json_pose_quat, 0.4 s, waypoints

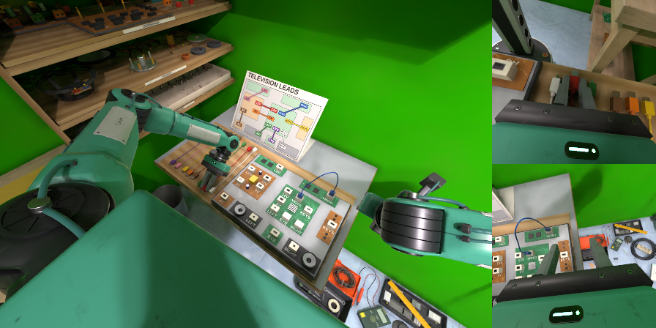R 494 -122 249, 63 -7 -77, -10 -99 0, 55. L 413 424 27, -79 5 -61, 6 100 0, 17. Base. Head 32 50. Camera 121 42 706, 54 34 -77, 53 -85 0
{"right": {"position": [0.494, -0.122, 0.249], "rotation": [0.018, 0.940, -0.049, 0.337], "gripper": 0.055}, "left": {"position": [0.413, 0.424, 0.027], "rotation": [0.440, -0.024, -0.898, -0.014], "gripper": 0.017}, "base": [0.000, 0.000, 0.000], "head": [0.560, 0.869]}

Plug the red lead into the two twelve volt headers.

{"right": {"position": [0.495, -0.122, 0.249]}, "left": {"position": [0.413, 0.423, 0.051], "rotation": [0.429, -0.025, -0.903, -0.012], "gripper": 0.000}, "head": [0.560, 0.867]}
